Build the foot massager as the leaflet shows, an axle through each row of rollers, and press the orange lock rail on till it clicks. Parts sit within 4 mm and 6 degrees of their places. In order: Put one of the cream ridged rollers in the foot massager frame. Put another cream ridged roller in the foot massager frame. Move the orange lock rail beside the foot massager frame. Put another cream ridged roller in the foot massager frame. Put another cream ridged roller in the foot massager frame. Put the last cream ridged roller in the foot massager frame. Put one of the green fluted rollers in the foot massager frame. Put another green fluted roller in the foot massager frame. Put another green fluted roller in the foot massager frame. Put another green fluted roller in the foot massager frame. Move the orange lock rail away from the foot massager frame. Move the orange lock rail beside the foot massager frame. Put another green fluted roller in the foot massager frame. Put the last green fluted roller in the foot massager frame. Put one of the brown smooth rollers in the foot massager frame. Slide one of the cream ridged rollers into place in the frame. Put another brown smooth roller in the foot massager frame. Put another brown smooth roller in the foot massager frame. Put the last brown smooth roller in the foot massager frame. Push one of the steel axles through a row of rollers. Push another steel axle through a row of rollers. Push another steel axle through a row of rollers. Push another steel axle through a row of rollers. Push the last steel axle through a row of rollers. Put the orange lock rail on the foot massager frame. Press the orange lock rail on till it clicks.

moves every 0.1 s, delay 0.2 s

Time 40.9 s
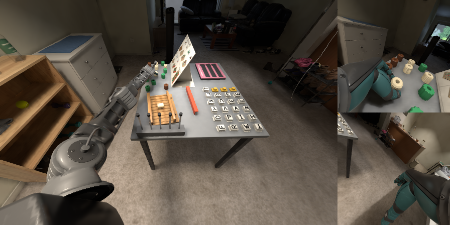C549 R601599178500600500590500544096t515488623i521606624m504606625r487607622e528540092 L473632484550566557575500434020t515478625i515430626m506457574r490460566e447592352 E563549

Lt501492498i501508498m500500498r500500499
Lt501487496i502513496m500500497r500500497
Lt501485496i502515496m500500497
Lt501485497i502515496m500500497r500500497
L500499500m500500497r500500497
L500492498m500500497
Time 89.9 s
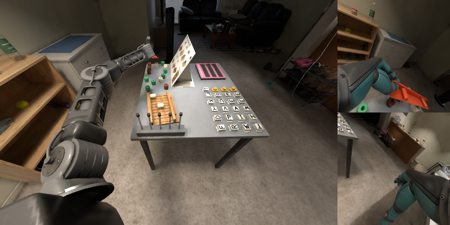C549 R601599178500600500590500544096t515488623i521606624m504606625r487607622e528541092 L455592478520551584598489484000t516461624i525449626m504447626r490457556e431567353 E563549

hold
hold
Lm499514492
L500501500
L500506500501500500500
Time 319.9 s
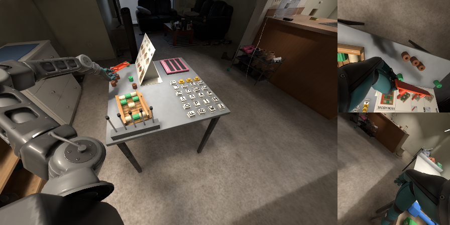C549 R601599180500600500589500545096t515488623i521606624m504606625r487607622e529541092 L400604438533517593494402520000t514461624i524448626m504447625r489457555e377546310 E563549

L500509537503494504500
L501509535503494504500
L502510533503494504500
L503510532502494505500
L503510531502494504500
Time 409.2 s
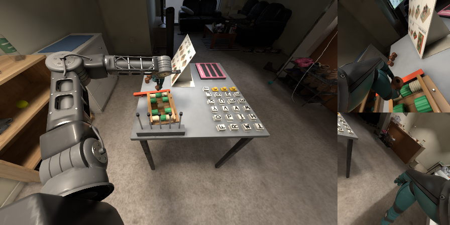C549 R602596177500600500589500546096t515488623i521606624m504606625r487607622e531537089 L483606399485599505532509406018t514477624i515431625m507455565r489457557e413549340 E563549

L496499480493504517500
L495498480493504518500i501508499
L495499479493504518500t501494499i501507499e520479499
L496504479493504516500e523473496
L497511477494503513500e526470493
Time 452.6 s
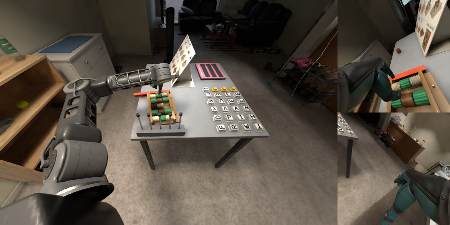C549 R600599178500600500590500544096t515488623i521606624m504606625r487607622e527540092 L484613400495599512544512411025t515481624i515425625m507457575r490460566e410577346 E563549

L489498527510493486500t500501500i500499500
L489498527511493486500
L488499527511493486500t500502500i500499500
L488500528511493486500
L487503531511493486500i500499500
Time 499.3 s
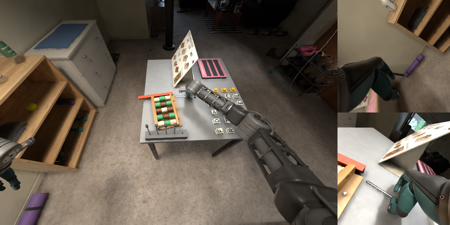C557 R538665394500600500506500600007t517531606i518562608m506543574r490540566e588600295 L351623245502587451600502507021t515479624i515428625m507456574r490459566e373561181 E480557

R499505500t500500501i500501500m500500501
R499504500t500502499i500498499m500500499
R499504500t500500501i500500501m500500501r500500501
Ri500500501
R500501500m500500501
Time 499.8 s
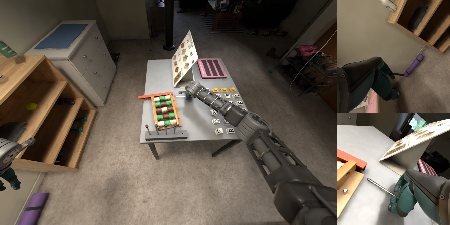C557 R538668394500600500506500600005t517533606i518561607m506544574r490540565e586601295 L351623245502587451600502507021t515479624i515428625m507456574r490459566e373561181 E480557

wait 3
R500501500
hold
R500502500
hold
R500502500
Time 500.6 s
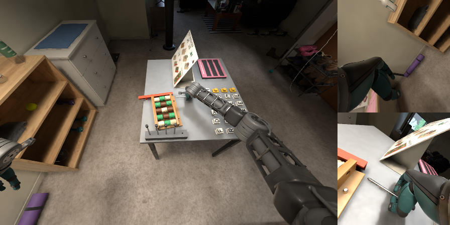C557 R538669394500600500506500600005t517532607i518562608m506543574r490540566e586601295 L351623245502587451600502507021t515479624i515428625m507456574r490459566e373561181 E480557

hold
R500502500
hold
R500502500
hold
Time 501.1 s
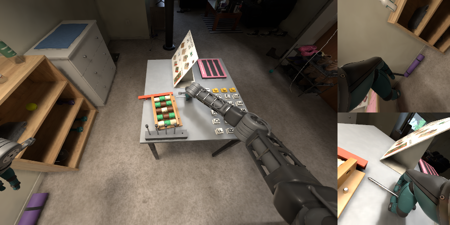C557 R538670394500600500506500600005t517532607i518562608m506543574r490540566e586601295 L351623245502587451600502507021t515479624i515428625m507456574r490459566e373561181 E480557

hold
hold
Rt500505500i500495500
hold
Ri501495500
Ri501495500
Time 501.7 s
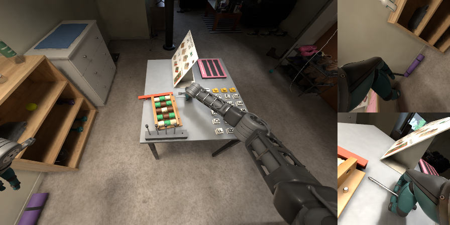C557 R538670394500600500506500600002t517534607i518559608m506543574r490540566e585602295 L351623245502587451600502507021t515479624i515428625m507456574r490459566e373561181 E480557

Rt500497499i500499499
R500501500t500500498i500497498m500500498r500500498
R500502499t501502497m500500497r500500497
Ri501496498m500500497
R500501500m500500497r500500497
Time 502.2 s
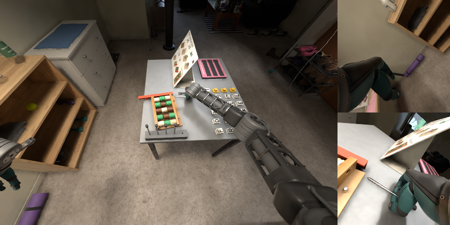C557 R538670394500600500506500600000t517535606i519555607m506543573r490540565e585602295 L351623245502587451600502507021t515479624i515428625m507456574r490459566e373561181 E480557

R500502500m500500497r500500497
Rt500503499i500497499m500500497
R500502499m500500497r500500497
Rm500500497
Rm500500497r500501498
hold
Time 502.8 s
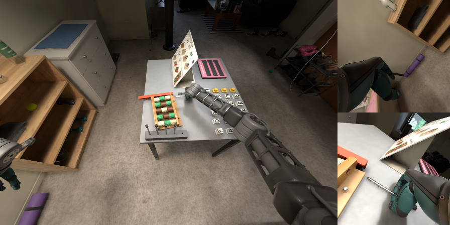C557 R538670394500600500506500600000t518536605i519554607m507544567r490540560e585602294 L351623245502587451600502507021t515479624i515428625m507456574r490459566e373561181 E480557

hold
R500498499m500501499r500501499
R500495499
R500492500
R500490501
R499490500
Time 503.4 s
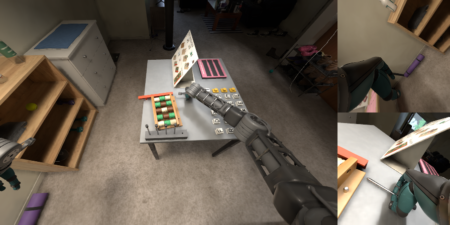C557 R538670394500600500506500600000t518536605i519554607m507544565r490542558e586601295 L351623245502587451600502507021t515479624i515428625m507456574r490459566e373561181 E480557

R499490499500499500500
R498493499500497500500
R497496500500495500500
R496499500499494501500
R495499499499494501500
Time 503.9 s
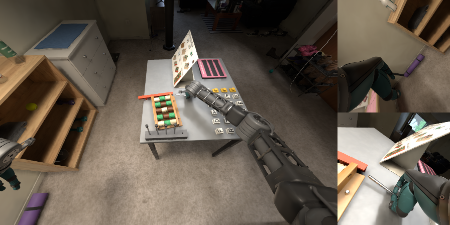C557 R537665394500600500504500600000t518536605i519554607m507545565r490542558e588600295 L351623245502587451600502507021t515479624i515428625m507456574r490459566e373561181 E480557

R496499499500494501500
R496499499500494501500
R496500499500494501500
R495500500500494501500
R495499500500494500500
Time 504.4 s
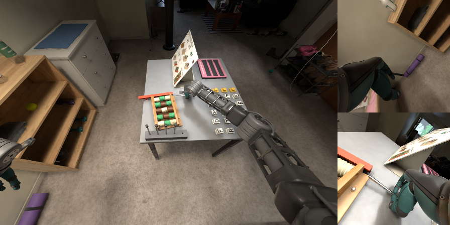C557 R535665393499600499494500600000t518536605i519554607m507545565r490542558e588600295 L351623245502587451600502507021t515479624i515428625m507456574r490459566e373561181 E480557

R496499499500494500500
R496499499500495500500
R497500499500496501500
R498499500500497501500
hold
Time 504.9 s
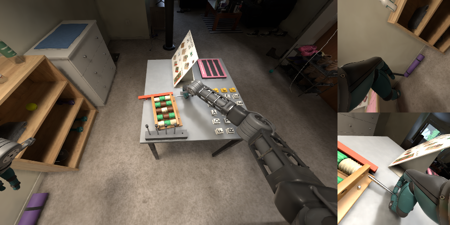C557 R533665393498600499483500599000t518536605i519554607m507545565r490542558e588600295 L351623245502587451600502507021t515479624i515428625m507456574r490459566e373561181 E480557

R500500500
hold
hold
hold
R499501500
R498502500
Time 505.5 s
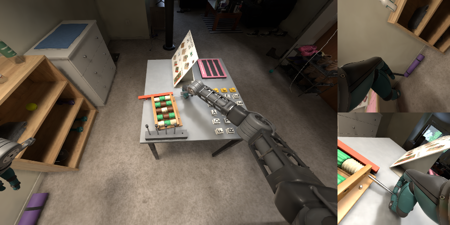C557 R532664393497600499481500598000t518536605i519554607m507545565r490542558e589600295 L351623245502587451600502507021t515479624i515428625m507456574r490459566e373561181 E480557

R497504500
R497505501t500503500i501496498
R496504501
R495502500
R494500499
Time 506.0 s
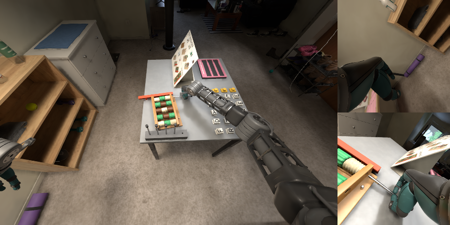C557 R531666393497600499481500598000t518536606i519554607m507545565r490542558e587601295 L351623245502587451600502507021t515479624i515428625m507456574r490459566e373561181 E480557

R494499499
R494498499
R495498499
R495497499
R495497500
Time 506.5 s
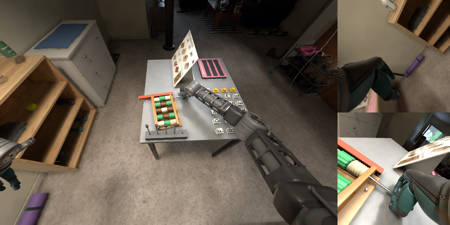C557 R528666392497600499481500598000t518536606i519554608m507545565r490542558e585601295 L351623245502587451600502507021t515479624i515428625m507456574r490459566e373561181 E480557

R495496500
R495497500
R495497499
R495497499
R494497499
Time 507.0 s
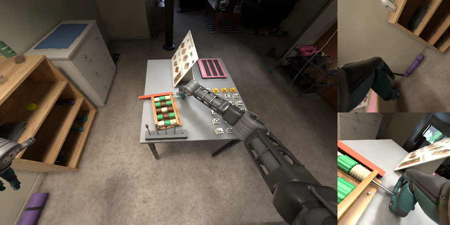C557 R525664392497600499481500598000t518536606i519554608m507545565r490542558e584601295 L351623245502587451600502507021t515479624i515428625m507456574r490459566e373561181 E480557

R494499499
R494500499
R494500499
R494500499
R494500499
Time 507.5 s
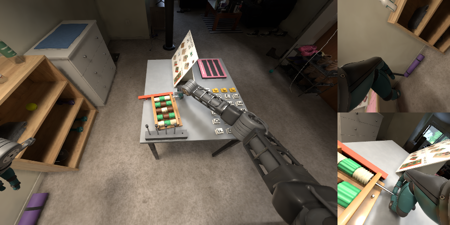C557 R523664392497600499481500598000t517536607i519554608m507545565r490542558e583601296 L351623245502587451600502507021t515479624i515428625m507456574r490459566e373561181 E480557

R494500498
R494500499
R494500499
R494500499
R494499498
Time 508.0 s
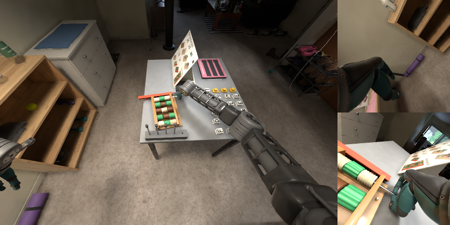C557 R520664391497600499481500598000t517536607i519554608m507545565r490542558e581601296 L351623245502587451600502507021t515479624i515428625m507456574r490459566e373561181 E480557

R494500498
R493500499
R493500499
R493499499
R494500499
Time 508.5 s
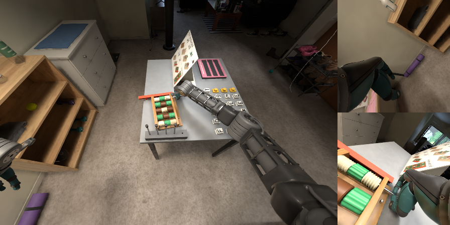C557 R517664390497600499481500598000t517536607i519554608m507545565r490542558e579601296 L351623245502587451600502507021t515479624i515428625m507456574r490459566e373561181 E480557

R494500499
R493499498e497497502
R501500500e501500500
hold
hold
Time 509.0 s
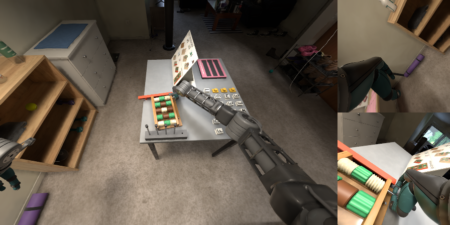C557 R514664390497600499481500598000t517536606i519554608m507545565r490542558e577601296 L351623245502587451600502507021t515479624i515428625m507456574r490459566e373561181 E480557

hold
hold
hold
hold
Rt501502499i500498499
